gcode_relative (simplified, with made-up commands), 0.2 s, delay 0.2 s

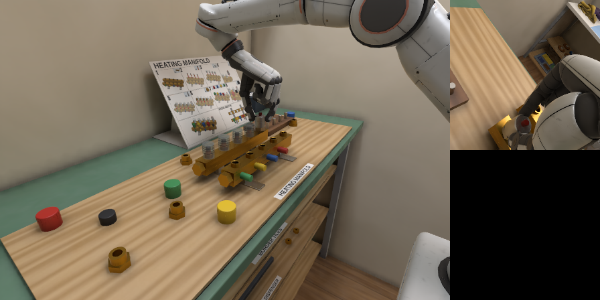R 628 -106 110, 0 0 -100, -84 -53 0, 13, tips 21 43 177, 22 91 178, 9 64 89, -15 60 80, -31 60 72. Base. Camera 209 499 321, 63 -66 -41, -73 -68 -2

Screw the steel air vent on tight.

G91 G1 X0.3 Y0.3 Z0.1 A0.0 B0.1 C12.4 S17.4
M100 (thumb) 0.3 -2.8 0.3
M100 (index) 0.1 3.2 0.1
